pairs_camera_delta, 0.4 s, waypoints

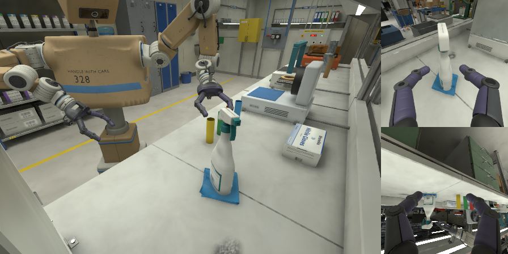R -337 13 682, 74 62 27, 11 -50 86, 89, tips 0 -53 146, 0 52 147. L 85 -47 561, 13 78 -62, -99 7 -12, 60, tips 0 39 146, 0 -38 146. Camera 460, -1 -87 -49

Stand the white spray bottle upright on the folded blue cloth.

R: position x=+0 y=+0 z=+0 grip=-1 thumb thumb_x=+0 thumb_y=+0 thumb_z=+0 index index_x=+0 index_y=+0 index_z=+1 | L: position x=+2 y=-1 z=+2 rotation rx=+0.3 ry=-0.2 rz=+0.0 grip=+1 thumb thumb_x=+0 thumb_y=+0 thumb_z=+0 index index_x=+0 index_y=+0 index_z=+0
